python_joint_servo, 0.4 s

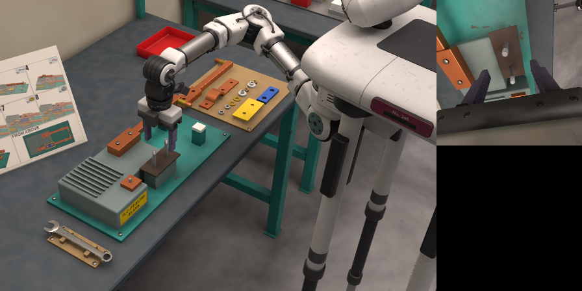R joints 17 108 -84 111 -71 88 -5, 579 298 997, 0 1 -100, -98 -18 0, 70. Torso joints 623. Base. Camera -378 1173 2044, 50 -59 -63, -73 -68 5
arm.servo_j([0.297, 1.883, -1.470, 1.942, -1.245, 1.538, -0.090])
arm.gripper.move(0.070)
torso.move(0.623)
base.move(0.000, 0.000, 0.000)

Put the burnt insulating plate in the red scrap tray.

arm.servo_j([0.292, 1.822, -1.567, 1.982, -1.339, 1.463, -0.069])
